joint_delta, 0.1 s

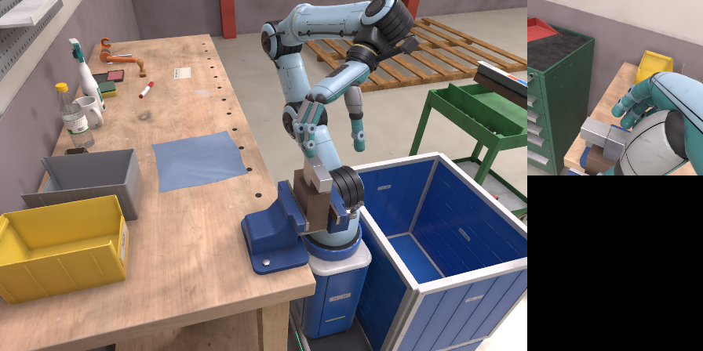R joints -103 -52 5 124 135 -88 -78, 371 177 259, 6 40 -91, 100 5 9, 86, tips 18 1 150, 25 109 149, 4 100 149, -15 101 145, -33 103 130. Camera 636 685 639, -18 -75 -63, -97 25 -2

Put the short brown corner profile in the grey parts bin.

R642488509524517601430496t500501498i500493501m500500500r500501500l500501500
